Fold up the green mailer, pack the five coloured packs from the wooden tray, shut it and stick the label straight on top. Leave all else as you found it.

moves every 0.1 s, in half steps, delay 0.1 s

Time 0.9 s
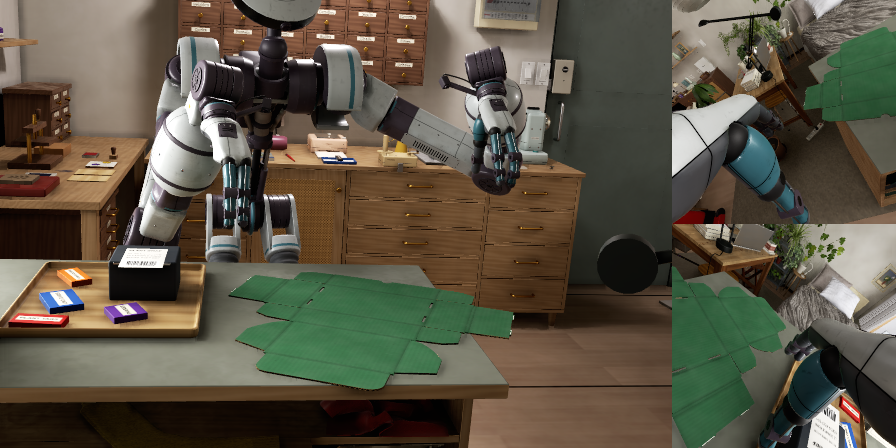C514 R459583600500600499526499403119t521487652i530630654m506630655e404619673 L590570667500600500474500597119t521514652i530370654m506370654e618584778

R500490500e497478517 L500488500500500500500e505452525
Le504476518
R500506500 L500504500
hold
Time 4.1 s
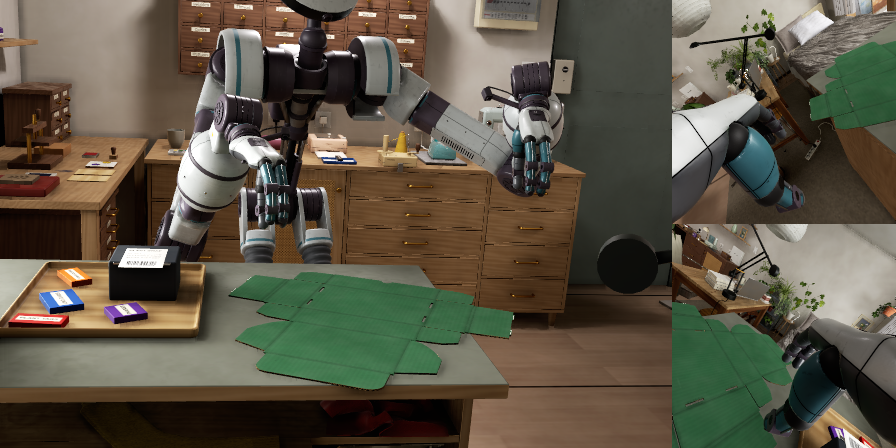C514 R474590603515591463534460415079t522508653i530607655m506608654e411632711 L606576650495599488496511599079t522492653i530393655m506392654e634589773

R448556450466492487500t500510500i500489500m500489500 L467526393486522501500t500490500i500511500m500511500
R457566444476494491500t500510500i500489500m500489500 L466526391486522501500t500490500i500511500m500511500
R467566444487496495500t500509500i500489500m500489500 L468526390486522501500t500491500i500511500m500511500
R479554451493500497500t500509500i500495500m500495500 L469526392484522501500t500491500i500505500m500505500
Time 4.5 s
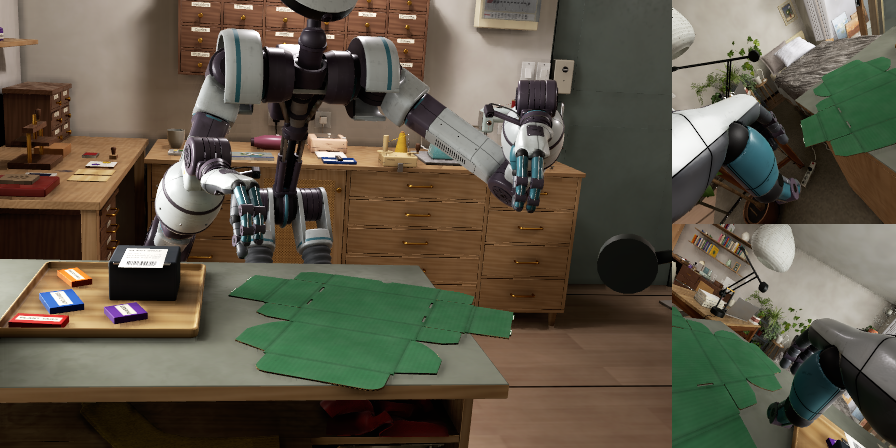C514 R466602591523583449535444424053t522520653i530594655m506594655e402636722 L599581628492598481512519597053t522480653i530407655m506406654e625593757

R486538464t500507500i500495500m500495500 L469524394484522503500t500493500i500505500m500505500
R494520483498500498500t500503500m500497500 L468524397486522503500t500497500m500503500
Rt500498500i500499500m500499500 L468522397486520501500t500501500i500501500m500501500
Rt500505499i500495499m500498499 L466524397486520501500t500495499i500505499m500502499
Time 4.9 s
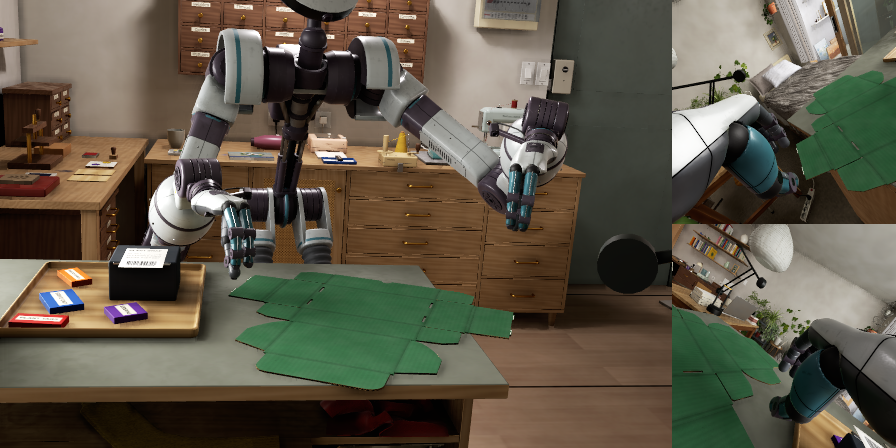C514 R464607587523582448534443425043t522526653i530589655m506589654e401636722 L592586606487596475527528592042t522474653i530411655m506411654e616594742

Rt500501500i500499500m500499500 L466526397486522501500t500499500i500501500m500501500
Rt500503500i500497500 L467526395484522501500t500497500i500503500
Ri500502500 L469526394484520503500t500501500i500498500
Ri500501500 L469526396486520503500
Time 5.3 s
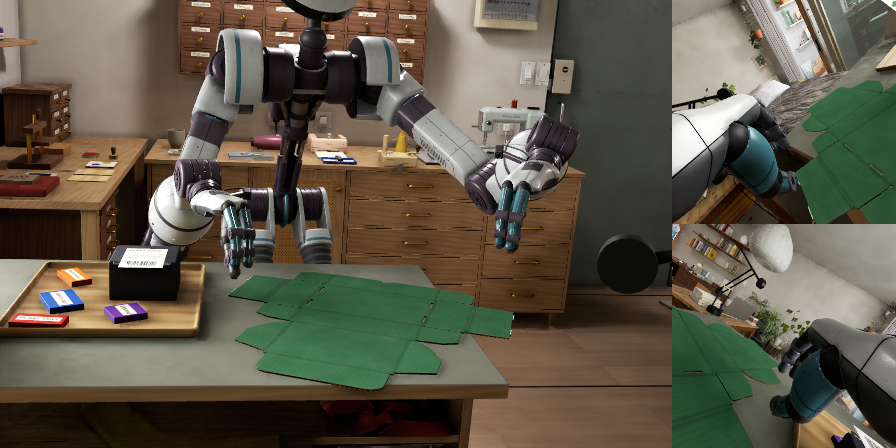C514 R464607587523582448534443425039t522528653i530587655m506588654e401636723 L585591584481593469540537584039t522472653i530413655m506412654e604590726

R500500500 L472528400488520501500
L471538404490516500500
L472546410492510500500
L477556421494506499500
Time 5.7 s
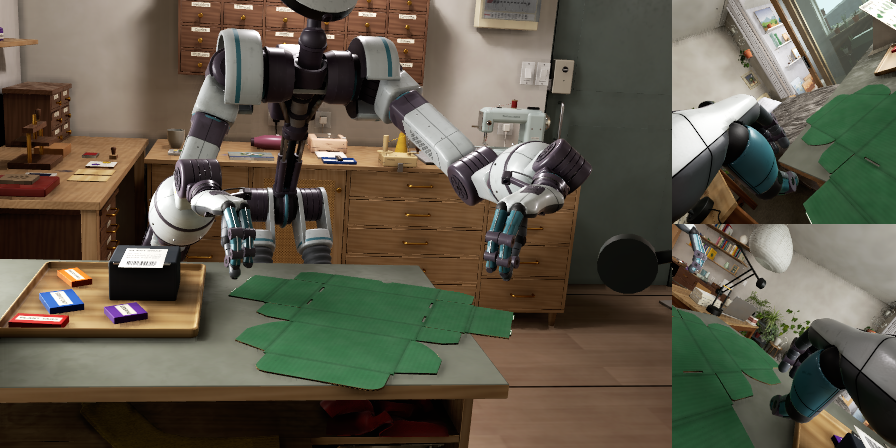C514 R464607587523582448534443425040t522528653i530588655m506588654e401636723 L578599564475591466550542576040t522472653i530412654m506412654e589579709

L484558434
R500500500 L490550453
L493534469
L499518486
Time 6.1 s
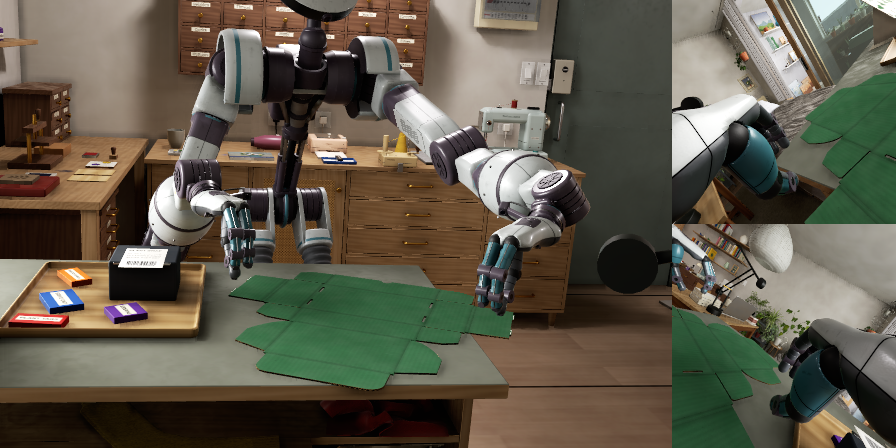C514 R464607586523582448534443425040t522528653i530588655m506588654e401636723 L575608553475590465551544574040t522472653i530412654m506412654e577565698

hold
hold
hold
hold
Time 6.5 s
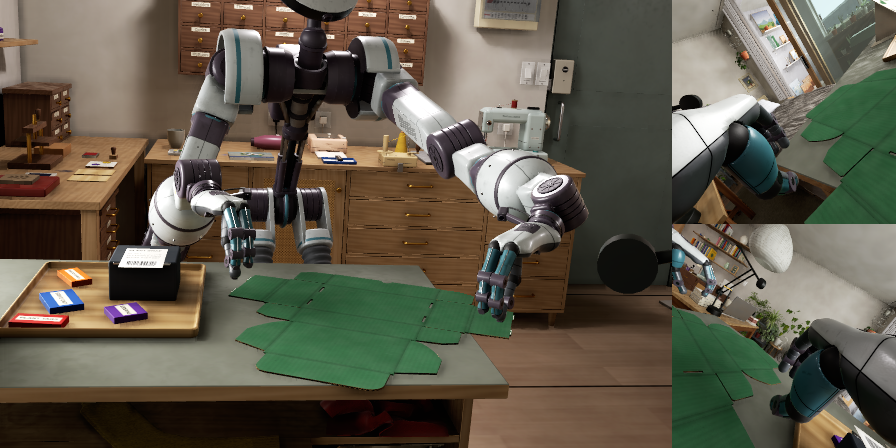C514 R464607587523582448534443425040t522528653i530588655m506588654e401636723 L576609553475590464550543575040t522472653i530412654m506412654e576564697

hold
L500500498
R498500498 L498500498
hold
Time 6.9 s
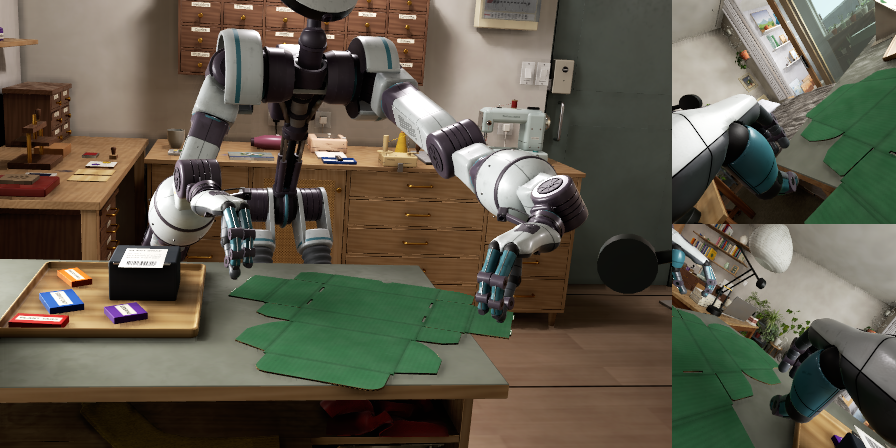C514 R464607587523582448534443425040t522528653i530588655m506588654e401636722 L575609553475590464550543575040t522472653i530412654m506412654e576564697

hold
hold
R500512502 L502512500
R502524502 L502526498
R502536502 L500534498
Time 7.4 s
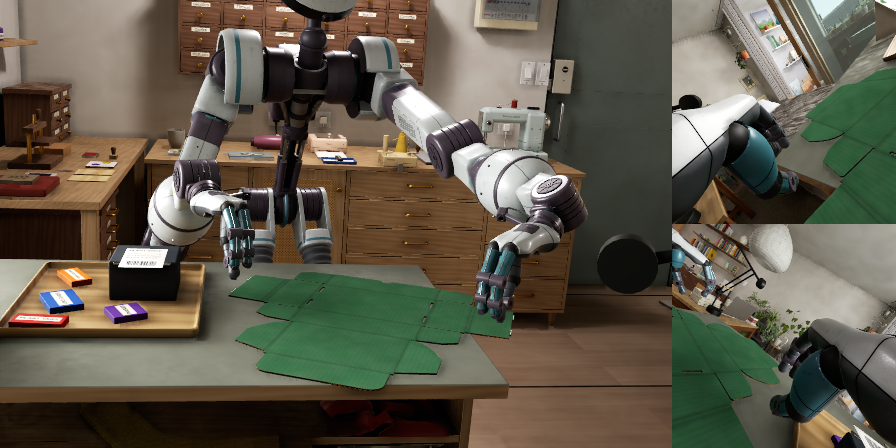C514 R464608587523582448534443425040t522528653i530588655m506588654e401637724 L575611553475590464550543575040t522472653i530412654m506412654e574562696

R502534500 L498526498e483466485
R502524500 L498516500e490478492
Le495490497
hold
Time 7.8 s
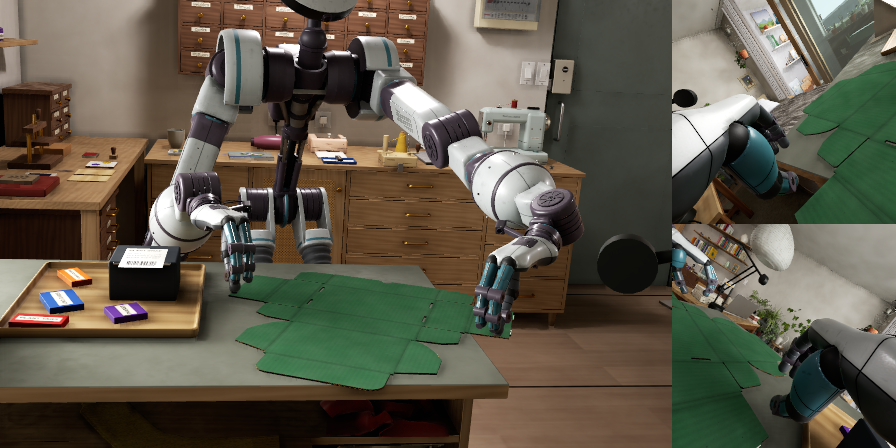C514 R464614586523582448534443425040t522528653i530588655m506588654e401638726 L575615552475590464550544575040t522472653i530412654m506412654e572557694

hold
R498504500 L502502498500496500500e510530508
R498510498502500500500 L500506498502494500500e515558521
R498512498 L500510498502490500500e518568525
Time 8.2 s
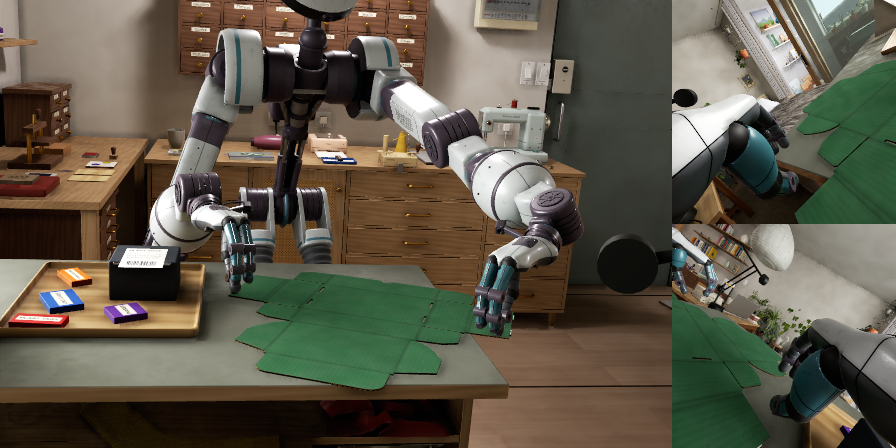C514 R464614587523582448534443425040t522528653i530588655m506588654e401638726 L575615552476590464549543576040t522472653i530412654m506412654e574563696

R500510498 L499508496502488498500e513558524
R500508498 L501508496502484498500
R500510500 L501510496502482498500
R500508500 L499516496502484500500
